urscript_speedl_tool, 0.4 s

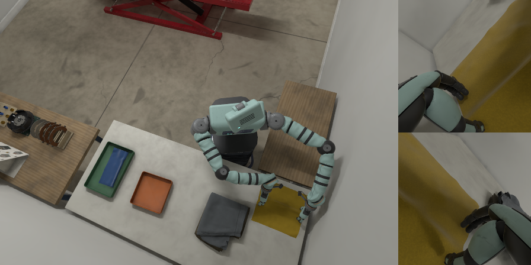R 258 1555 120, 0 100 1, -40 1 -92, 48, tips 13 9 104, 18 70 105, 3 70 105. L 476 1555 27, 1 100 1, 40 -1 92, 48, tips 12 -9 104, 17 -69 105, 4 -70 106. Base. Camera 1580, -9 93 36, 99 10 0

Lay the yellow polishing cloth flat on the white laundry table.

speedl(in_tool([-0.001, 0.003, 0.040, 0.00, 0.00, 0.00]), a=5) # right
rq_move(100) # right
set_thumb([0.000, 0.000, 0.000]) # right
set_index([0.000, 0.000, 0.000]) # right
set_middle([0.000, 0.000, 0.000]) # right
speedl(in_tool([0.001, -0.003, 0.040, 0.00, 0.00, 0.00]), a=5) # left
rq_move(102) # left
set_thumb([0.000, 0.000, 0.000]) # left
set_index([0.000, 0.000, 0.000]) # left
set_middle([0.000, 0.000, 0.000]) # left
set_base([0.000, 0.000, 0.000])
